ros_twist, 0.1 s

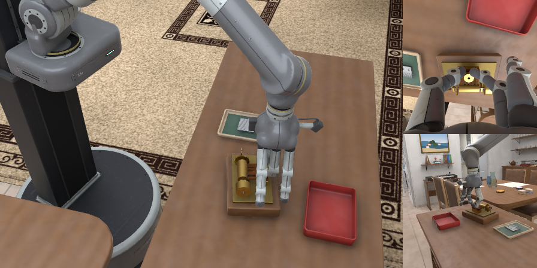R 743 24 95, 0 1 -100, 46 -89 0, 7, tips 0 -21 176, 30 91 180, 0 9 174, -30 129 153. Camera 977 -684 898, -38 61 -69, 85 53 0

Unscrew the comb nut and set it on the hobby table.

twist: {linear: {x: -0.003, y: -0.007, z: 0.001}, angular: {x: 0.00, y: 0.02, z: 0.45}}
gripper: {position: 0.000}
thumb: {thumb_x: 0.000, thumb_y: 0.000, thumb_z: 0.000}
index: {index_x: 0.000, index_y: 0.010, index_z: -0.014}
middle: {middle_x: 0.000, middle_y: 0.000, middle_z: 0.000}
ring: {ring_x: 0.000, ring_y: 0.000, ring_z: 0.000}
